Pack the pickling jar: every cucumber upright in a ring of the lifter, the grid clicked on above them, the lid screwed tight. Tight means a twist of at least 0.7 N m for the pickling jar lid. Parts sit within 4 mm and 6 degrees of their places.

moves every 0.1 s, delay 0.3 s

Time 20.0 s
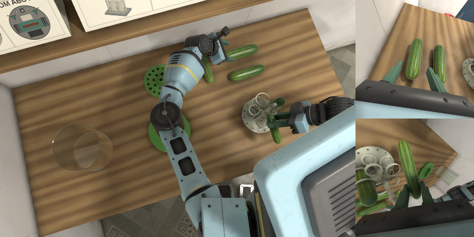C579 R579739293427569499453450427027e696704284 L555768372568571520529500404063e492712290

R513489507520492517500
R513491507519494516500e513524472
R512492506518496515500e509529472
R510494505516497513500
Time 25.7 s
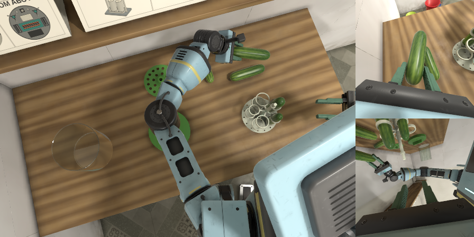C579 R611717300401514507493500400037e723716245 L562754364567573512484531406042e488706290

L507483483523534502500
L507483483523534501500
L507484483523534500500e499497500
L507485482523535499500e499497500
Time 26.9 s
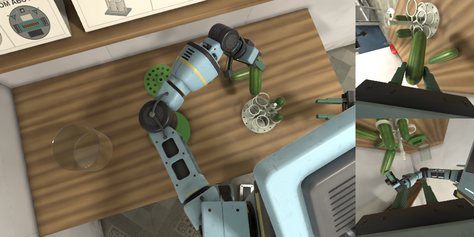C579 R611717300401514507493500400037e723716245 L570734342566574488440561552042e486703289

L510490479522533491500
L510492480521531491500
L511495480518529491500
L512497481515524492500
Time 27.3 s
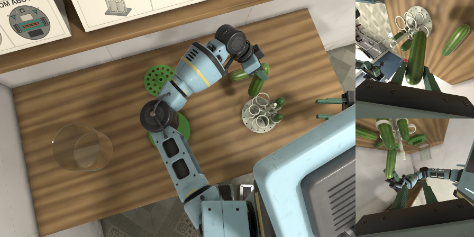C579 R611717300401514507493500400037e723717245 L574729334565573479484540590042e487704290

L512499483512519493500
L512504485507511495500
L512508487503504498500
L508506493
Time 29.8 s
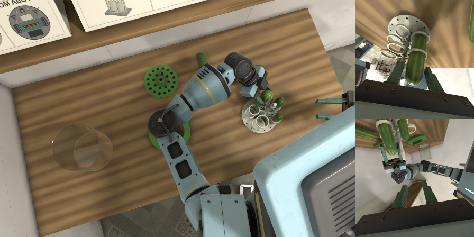C579 R611717300401514507493500400037e723716245 L584754319563571469544500590053e491720286

hold
L490488505500500500503
L479476511501500500500
L470473516508502503494
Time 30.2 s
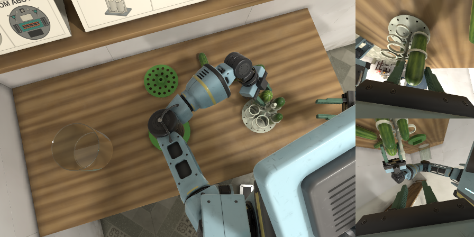C579 R611717300401514507493500400037e723716245 L584754319563571469544500590053e491720286

L466480517515504508500
L466489518521506512500
L468499517524508514504e483479497
L470505516526509516500
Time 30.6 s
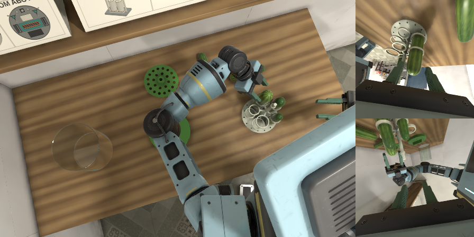C579 R611717300401514507493500400037e723716245 L576747323562573472545497589056e487715286

L472507515526509517500
L474510514525510518500
L475512514524510519500
L476513515523510521500
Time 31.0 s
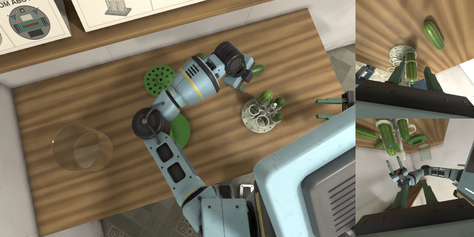C579 R611717300401514507493500400037e723717245 L562745331544590495557477579050e480707285

L477514515523510522500
L477516514522510522500
L476518513520510522500
L477520513518508522500
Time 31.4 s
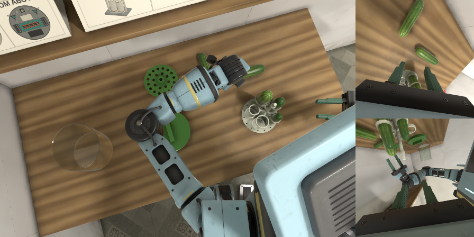C579 R611717300401514507493500400037e723716245 L551750337518595525576470558050e476704283

L479521513517507522500
L484520511514506519500
L487519510511504515500
L489519510507503510500
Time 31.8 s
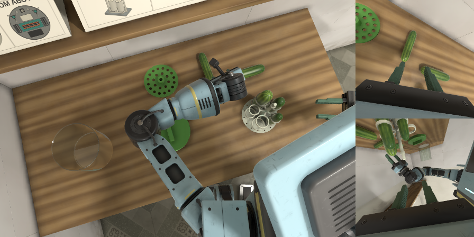C579 R611717300401514507493500400037e723716245 L541758343494585552591483539050e475705282

L492518508504502506500e503505501
L496511505
hold
hold
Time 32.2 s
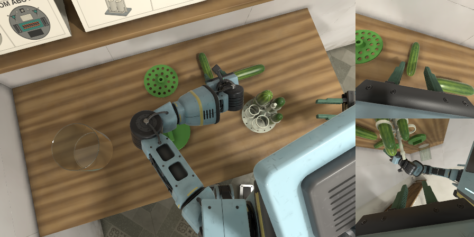C579 R611717300401514507493500400037e723716245 L535766348480572566595498530050e477709282

hold
L499510502
L499520505
L499525506500499500500
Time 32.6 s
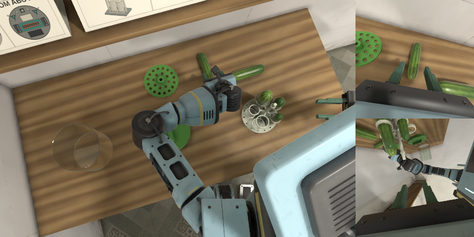C579 R611717300401514507493500400037e723717245 L534769349479571567596500529050e477710282

L498523506
L498517505
L499511503
L499505502
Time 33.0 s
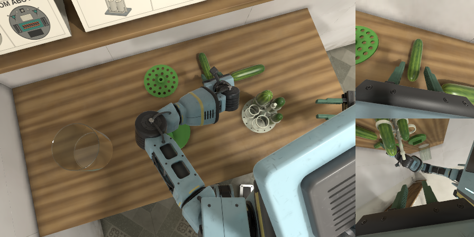C579 R611717300401514507493500400037e723717245 L534777351478571567595500530050e479713282

L500503501
hold
hold
L500500500500500500475
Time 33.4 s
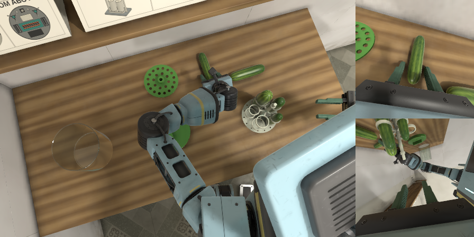C579 R611717300401514507493500400037e723717245 L533781352478571567595500530050e481716282

hold
hold
hold
hold
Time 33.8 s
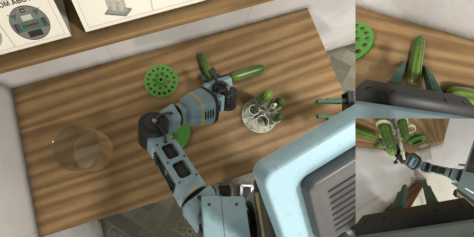C579 R611717300401514507493500400037e723717245 L533782352479571567595500530045e481716282

hold
L500485500
L500469499500500499500
L504458494499498495500
L509456487498496490500
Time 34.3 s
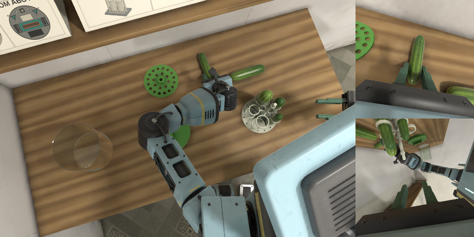C579 R611717300401514507493500400037e723717245 L533781352479571567595500530031e481716282

L514457483496492482500e487482496
L517460480494489475500e487485494
L519465477491487472500e487490492
L519471476490486470500e488495491
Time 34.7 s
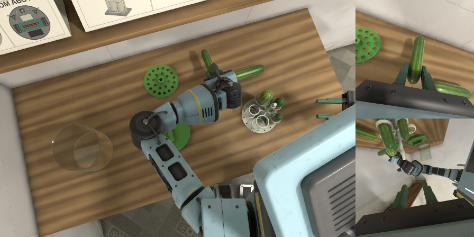C579 R611717300401514507493500400037e723717245 L536763348484575565593490534031e476709282

L520474476488484470500
L520476476487484471500
L520477477485484471500
L521480476483484472500
